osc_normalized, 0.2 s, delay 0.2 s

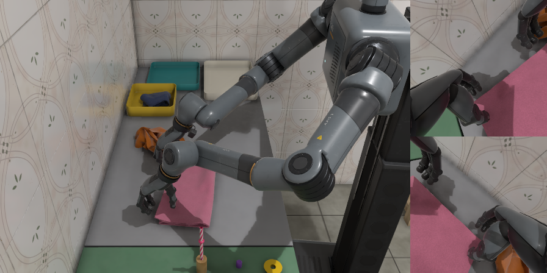R 596 54 874, -19 -1 -98, 98 9 -19, 48, tips 17 15 124, 26 79 125, 6 79 124, -15 79 121. L 598 253 874, -18 1 -98, -98 9 18, 48, tips 17 -14 124, 26 -79 125, 6 -79 125, -16 -80 121. Base. Camera 380 1099 1734, 8 -81 -58, -99 -10 0

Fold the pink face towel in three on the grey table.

[-0.006, 0.001, -0.046, 0.000, 0.002, -0.015, 0.01, 0.000, 0.000, 0.000, 0.000, 0.000, 0.000, 0.000, 0.000, 0.000, 0.000, 0.000, 0.000, -0.005, -0.005, -0.044, -0.004, -0.002, 0.008, 0.00, 0.000, 0.000, 0.000, 0.000, 0.000, 0.000, 0.000, 0.000, 0.000, 0.000, 0.000, 0.000, 0.000, 0.000, 0.000]
